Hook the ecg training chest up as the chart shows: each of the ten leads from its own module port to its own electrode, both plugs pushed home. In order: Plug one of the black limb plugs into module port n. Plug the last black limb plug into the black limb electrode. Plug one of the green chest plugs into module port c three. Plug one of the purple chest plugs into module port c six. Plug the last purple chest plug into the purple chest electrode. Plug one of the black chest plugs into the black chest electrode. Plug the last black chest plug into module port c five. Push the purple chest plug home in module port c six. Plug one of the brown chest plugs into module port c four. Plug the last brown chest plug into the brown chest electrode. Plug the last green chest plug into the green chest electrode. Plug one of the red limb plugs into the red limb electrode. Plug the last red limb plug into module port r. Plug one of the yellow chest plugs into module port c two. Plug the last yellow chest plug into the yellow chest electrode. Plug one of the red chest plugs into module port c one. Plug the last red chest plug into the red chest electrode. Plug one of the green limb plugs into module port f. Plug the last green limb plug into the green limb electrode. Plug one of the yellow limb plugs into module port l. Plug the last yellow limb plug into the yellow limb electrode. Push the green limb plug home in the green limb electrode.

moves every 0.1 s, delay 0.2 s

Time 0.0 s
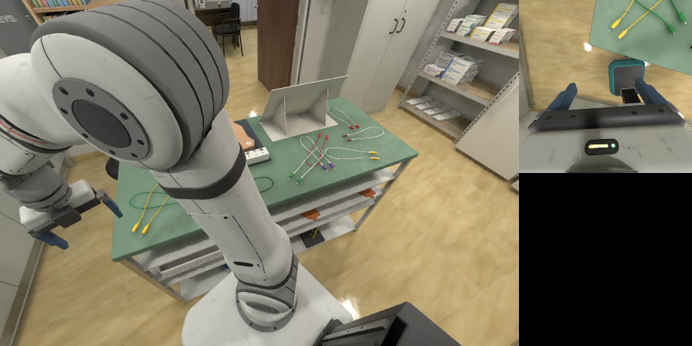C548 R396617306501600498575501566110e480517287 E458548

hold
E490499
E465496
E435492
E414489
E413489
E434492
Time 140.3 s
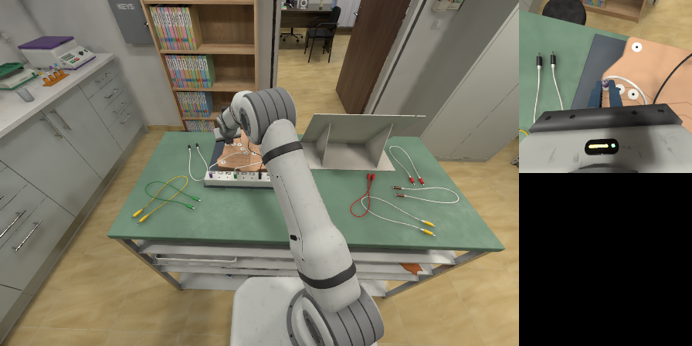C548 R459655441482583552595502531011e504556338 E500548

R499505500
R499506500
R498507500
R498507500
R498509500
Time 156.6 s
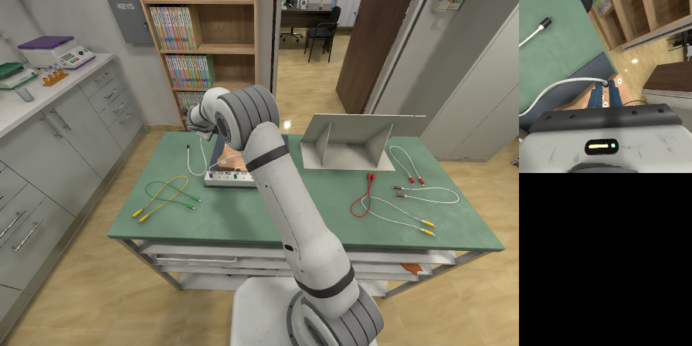C548 R450639437505572569548438561011e495550328 E500548

R509498497498514511500
R509497497498515512500
R509496497498515512500
R508496498498515511500
R508496497499515511500
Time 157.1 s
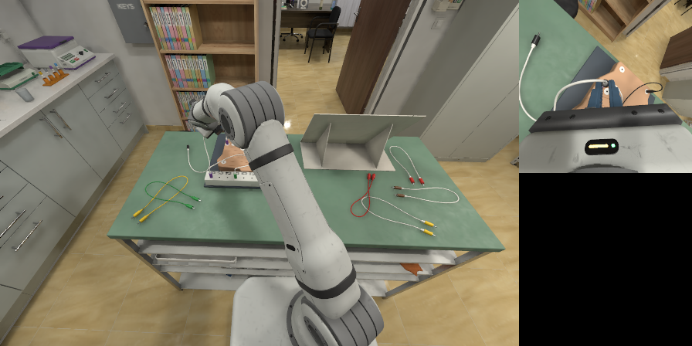C548 R453637436507575565573451548011e497549328 E500548

R508496497499515511500
R509497497498515511500
R510498498498516511500
R510498498499516511500
R509498498499516510500
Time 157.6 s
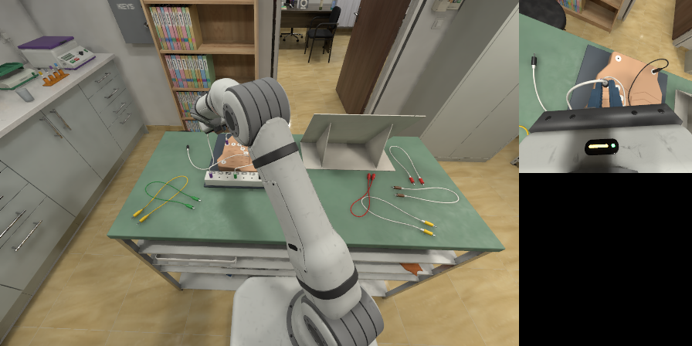C548 R457635435509579561592470525011e499547327 E500548

R509498497498515510500
R509499497498515511500
R508504497499516510500
R507512497499515509500
R505529499499509506500
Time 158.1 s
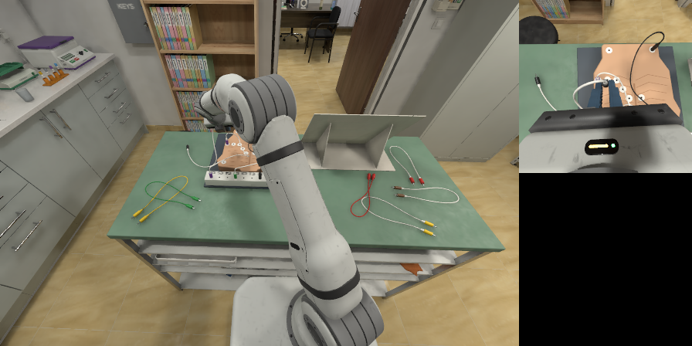C548 R463633435510583555600492494011e502545327 E500548

R503543501500504503500
R502543509
R501534517
R502518519
R503506517
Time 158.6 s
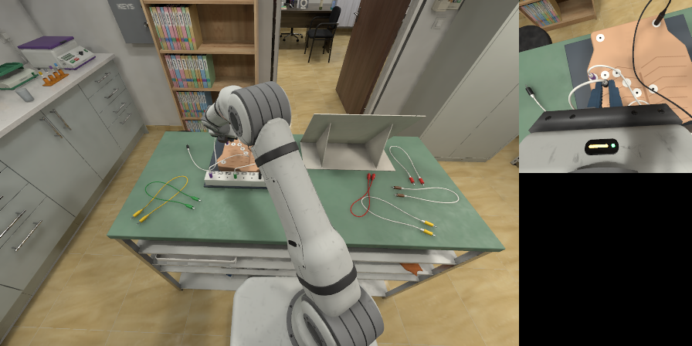C548 R465649436510584553598501479011e500552333 E500548

R502499509
R501499503
hold
hold
hold
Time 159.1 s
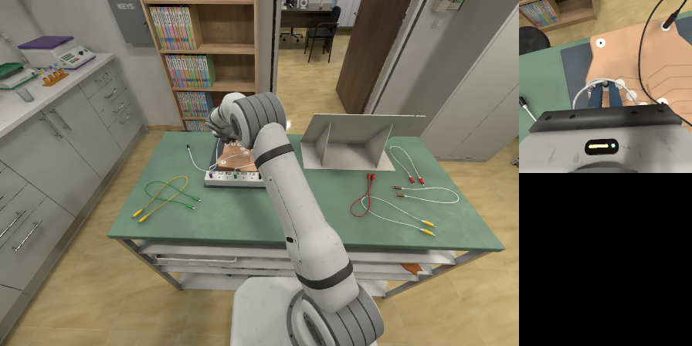C548 R466654443510584553598502479011e500558338 E500548

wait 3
R500500500
R500502500
R500503499
R499503499
R499503499
R500504500
R500504500
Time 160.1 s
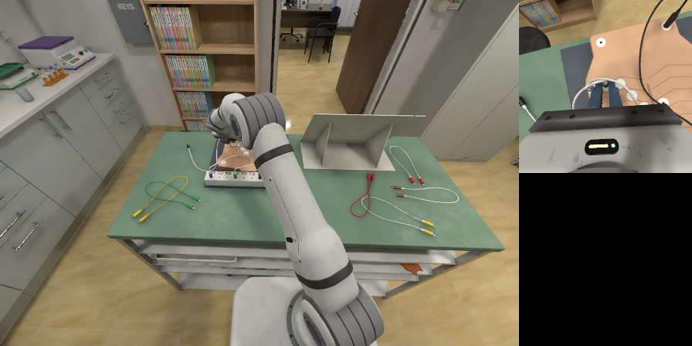C548 R466655443510584553598502479011e499558338 E500548

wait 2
R500498500
R500494500
R500493500
R500496499
R500500499
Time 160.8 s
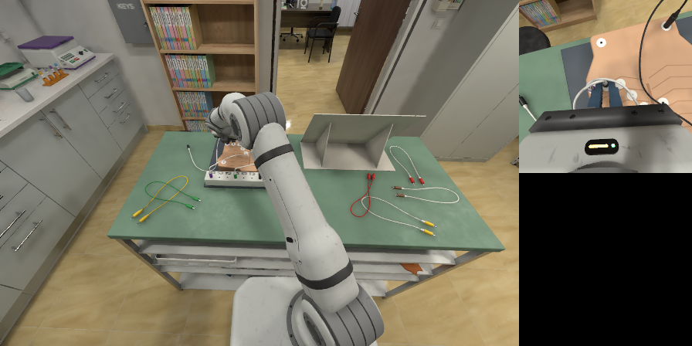C548 R466654443510584553598502479011e500558337 E500548

hold
R501500499
hold
hold
R500500500
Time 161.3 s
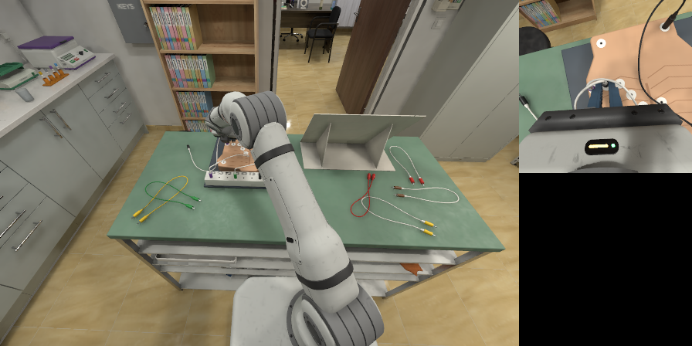C548 R466653443510584553598502479011e500557337 E500548

hold
R500501499
R501502499
hold
R501501499
R500502499
R500502500
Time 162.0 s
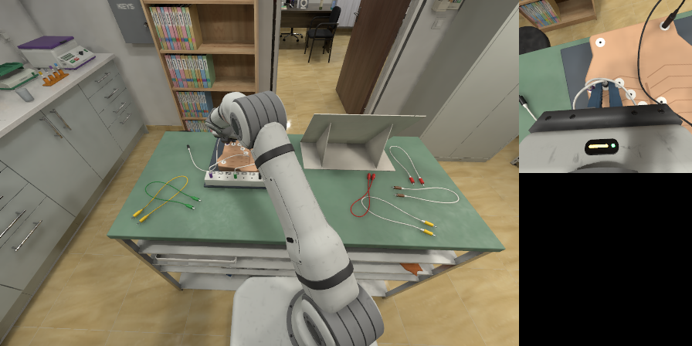C548 R467654442510584553598502479011e500557337 E500548

R500503500
R500503500
R500504499
R500505499
hold
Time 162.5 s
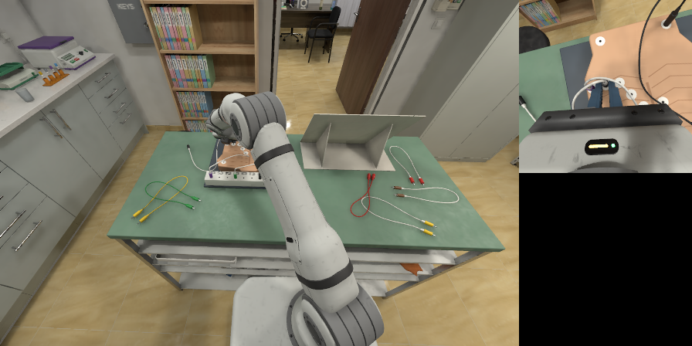C548 R466655442510584553598502479011e499558338 E500548

hold
hold
hold
R500504498
R500506498
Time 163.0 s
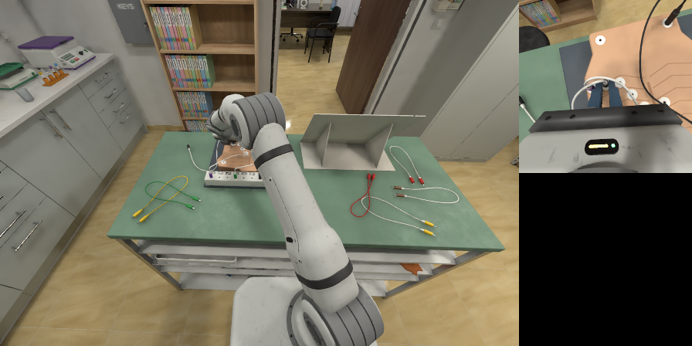C548 R466656442510584554598502479011e499558338 E500548

R500507498
R500508499
R500510498
R500511498
R500511498
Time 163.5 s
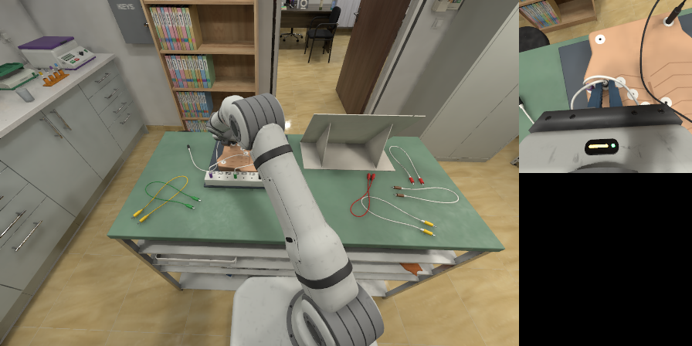C548 R466657443510583554598502479011e499559339 E500548

R500511498
R500514499
R501516499
R501518499
R501520499
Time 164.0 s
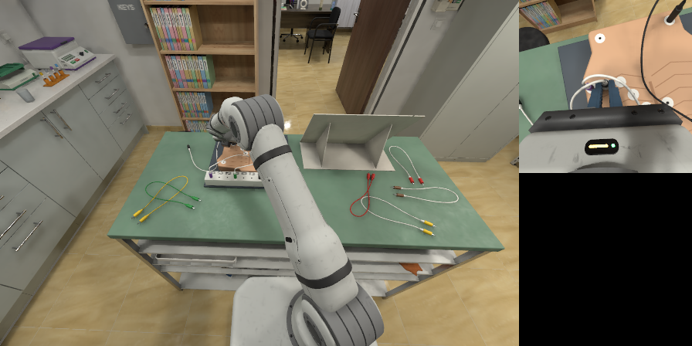C548 R466658443510583555598502479011e498560339 E500548

hold
hold
hold
hold
R502513499
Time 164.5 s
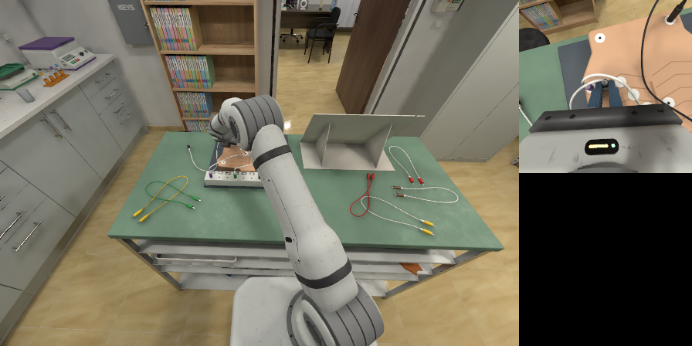C548 R466658443510582556598502480011e498560340 E500548

R502508499
R501503498
R501500498
R501499498
hold
hold
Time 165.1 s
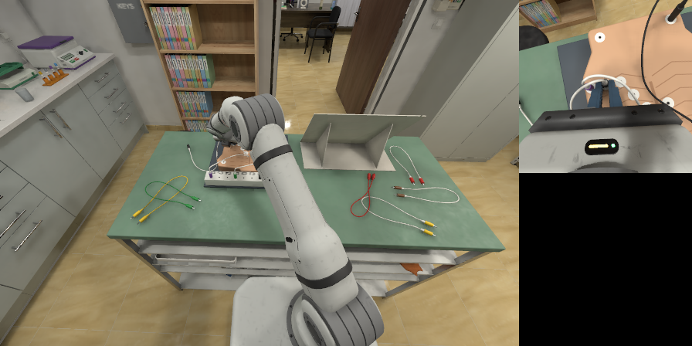C548 R466658442510584554598502480011e499559338 E500548

R501499498499500500514
R501499498499500500507
hold
R500499499
R499496497
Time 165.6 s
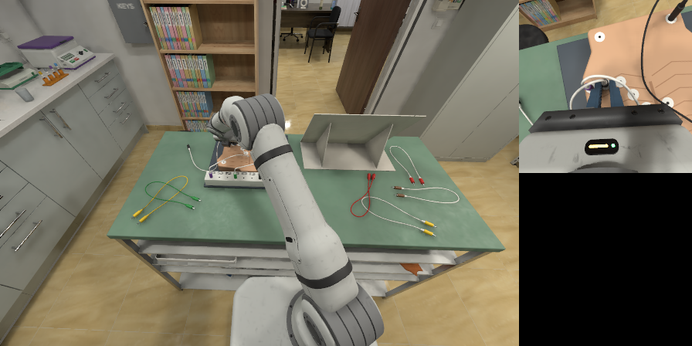C548 R467658442509584553598502480018e499559338 E500548

R499489493
R498482489
R498479487
R498482488
R498486491
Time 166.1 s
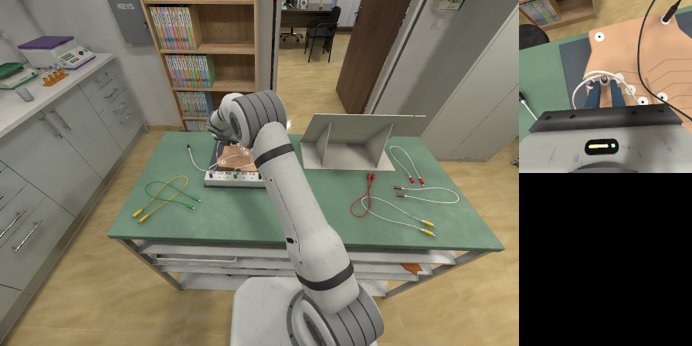C548 R466655440510584553598502480018e500556336 E500548

R498491494
hold
hold
hold
R500489498500501500512
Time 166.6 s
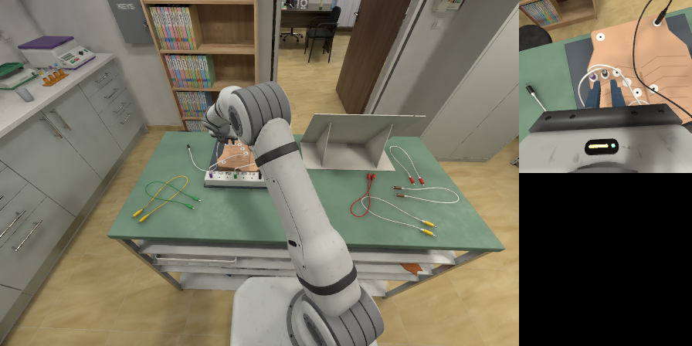C548 R465648435510584553598502480018e500550332 E500548

R500477495
R497467492500498499500
R495466492500494497500
R492477496500490494500
R491491500499486492500
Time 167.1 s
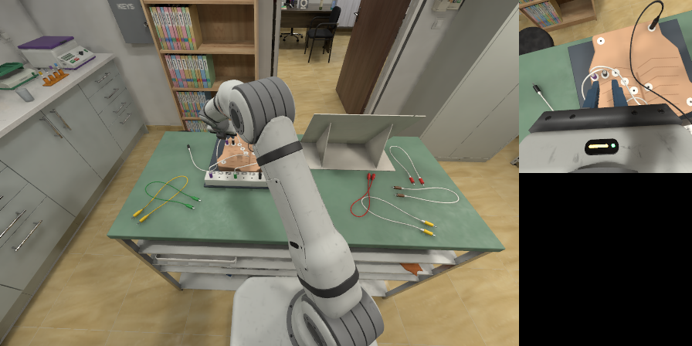C548 R465639433510584553598501480027e501546328 E500548

R490499502499484491500
R490499503500484491500
R489499503501484491500
R489499504501484491500
R490499504501484491500
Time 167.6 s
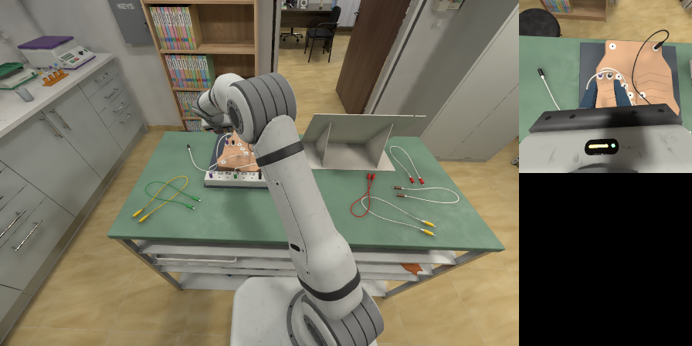C548 R460633432508583554599487505030e501545326 E500548

R490498504501484491500
R490498504501484491500
R490499504501485491500
R490499505501485491500
R490499505502484490500
